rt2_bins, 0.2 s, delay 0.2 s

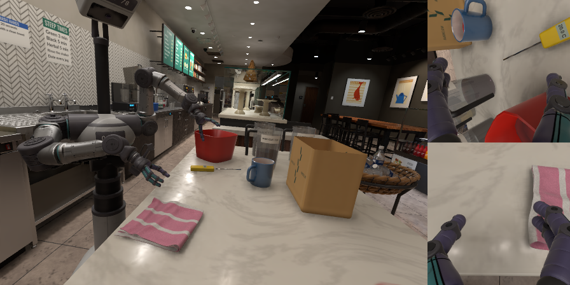R 488 68 927, 62 61 -50, 74 -67 10, 60, tips 0 -36 96, 8 35 97, -8 35 97. L 349 339 1032, 72 21 -66, -60 -29 -74, 83, tips 0 50 96, 8 -49 96, -8 -49 97. Camera 1007 -164 1176, -76 61 -22, 61 79 8

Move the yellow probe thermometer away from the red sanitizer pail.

0 106 154 127 125 133 137 71 128 128 128 128 128 128 128 128 128 128 128 128 128 128 128 0 128 128 128 128 128 128 128 128 128
